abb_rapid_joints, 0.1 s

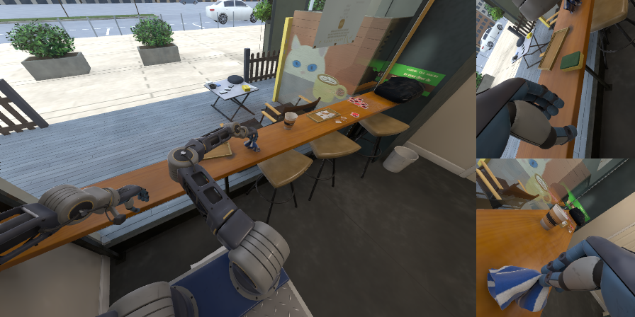R joints -20 83 -80 86 55 29 33, 757 -475 108, 5 -31 -95, 16 -94 32, 0, tips 13 34 106, 19 43 106, 3 40 106, -11 38 102. L joints 89 53 101 140 116 -32 -169, 540 132 197, 0 0 -100, -75 67 0, 28, tips 12 -19 104, 18 -60 105, 3 -59 105, -10 -60 102. Torso joints 621. Head -28 46. Camera 133 -38 714, 61 -33 -72, -48 -88 0
T_ROB_R: MoveAbsJ [-19.8,82.6,-79.9,86.2,54.9,28.7,33.0], vmax, fine, tool0;
T_ROB_R: g_MoveTo 0.0;
T_ROB_R: Set_thumb [13.0,33.8,105.8];
T_ROB_R: Set_index [18.8,42.6,105.7];
T_ROB_R: Set_middle [3.0,39.8,105.5];
T_ROB_R: Set_ring [-10.6,38.4,102.4];
T_ROB_L: MoveAbsJ [89.1,52.8,100.6,139.9,115.6,-31.7,-169.1], vmax, fine, tool0;
T_ROB_L: g_MoveTo 27.7;
T_ROB_L: Set_thumb [12.4,-19.3,104.3];
T_ROB_L: Set_index [17.9,-59.9,105.2];
T_ROB_L: Set_middle [3.2,-59.3,105.3];
T_ROB_L: Set_ring [-10.5,-60.4,102.3];
Set_torso [621.1];
Set_head [-28.5,45.7];

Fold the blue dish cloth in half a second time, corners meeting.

T_ROB_R: MoveAbsJ [-18.1,76.4,-77.6,84.7,53.6,35.2,29.5], vmax, fine, tool0;
T_ROB_R: Set_thumb [13.8,49.9,100.2];
T_ROB_R: Set_index [17.0,33.2,102.1];
T_ROB_R: Set_middle [3.6,36.0,103.5];
T_ROB_R: Set_ring [-10.6,39.0,102.1];
T_ROB_L: g_MoveTo 28.0;
T_ROB_L: Set_thumb [12.3,-19.3,104.4];
T_ROB_L: Set_middle [3.2,-60.1,105.6];
